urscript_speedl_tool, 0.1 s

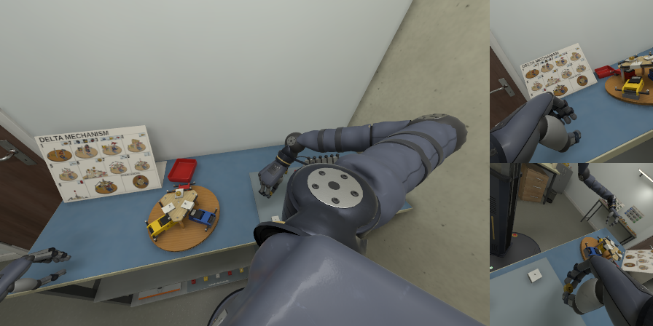R 101 552 372, 1 100 -1, -81 0 -59, 12, tips 15 32 124, 24 60 125, 5 59 125, -10 43 56, -22 42 51. L -545 561 120, 27 88 38, 19 34 -92, 20, tips 15 -30 124, 21 -64 126, 4 -64 125, -12 -65 122, -27 -67 110. Base. Head -55 46. Camera 661, 0 72 70, 100 0 0

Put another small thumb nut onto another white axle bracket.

speedl(in_tool([-0.108, 0.162, -0.028, 0.02, 0.06, -0.73]), a=5) # right
rq_move(254) # right
set_thumb([0.000, 0.000, 0.000]) # right
set_index([0.000, 0.000, 0.000]) # right
set_middle([0.000, 0.000, 0.000]) # right
set_ring([0.000, 0.000, 0.000]) # right
set_little([0.000, 0.000, 0.000]) # right
speedl(in_tool([0.000, 0.000, 0.000, 0.00, 0.00, 0.00]), a=5) # left
rq_move(203) # left
set_thumb([0.000, 0.000, 0.000]) # left
set_index([0.000, 0.000, 0.000]) # left
set_middle([0.000, 0.000, 0.000]) # left
set_ring([0.000, 0.000, 0.000]) # left
set_little([0.000, 0.000, 0.000]) # left
set_base([0.000, 0.000, 0.00])
set_head([0.00, 0.00])
